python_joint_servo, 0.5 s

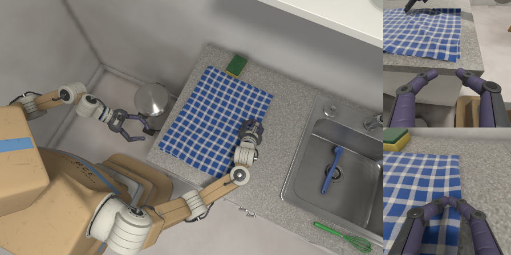R joints 22 21 29 76 -46 -42 108, 570 -496 924, 82 0 -57, 0 -100 0, 0, tips 0 -5 146, 0 6 147. L joints 35 10 -50 105 -60 -29 140, 317 -105 962, 10 -83 -55, -99 -12 0, 30, tips 0 23 146, 0 -23 147. Torso joints 556. Camera 141 -389 1956, 27 12 -96, 43 -90 1
right.servo_j([0.381, 0.369, 0.513, 1.326, -0.801, -0.731, 1.892])
right.gripper.move(0.000)
right.move_thumb(0.000, -0.005, 0.146)
right.move_index(0.000, 0.006, 0.147)
left.servo_j([0.604, 0.179, -0.867, 1.827, -1.041, -0.500, 2.451])
left.gripper.move(0.030)
left.move_thumb(0.000, 0.023, 0.146)
left.move_index(0.000, -0.023, 0.147)
torso.move(0.556)

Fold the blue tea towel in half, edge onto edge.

right.servo_j([0.380, 0.369, 0.512, 1.324, -0.801, -0.731, 1.891])
right.move_thumb(0.000, 0.006, 0.141)
right.move_index(0.000, -0.010, 0.139)
left.servo_j([0.634, 0.024, -0.945, 1.629, -0.972, -0.521, 2.349])
left.gripper.move(0.008)
left.move_thumb(0.000, 0.011, 0.146)
left.move_index(0.000, -0.013, 0.147)
